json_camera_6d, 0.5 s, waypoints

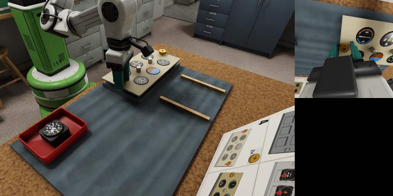R -82 -55 605, -4 75 67, 27 -63 73, 41. Camera 421, 4 -75 -66
{"arm": {"position": [-0.082, -0.055, 0.605], "rotation": [-0.962, -0.207, 0.177, 0.270, -0.633, 0.725], "gripper": 0.041}}

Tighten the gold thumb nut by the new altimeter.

{"arm": {"position": [-0.082, -0.055, 0.604], "rotation": [-0.998, -0.055, 0.001, 0.038, -0.664, 0.747], "gripper": 0.044}}
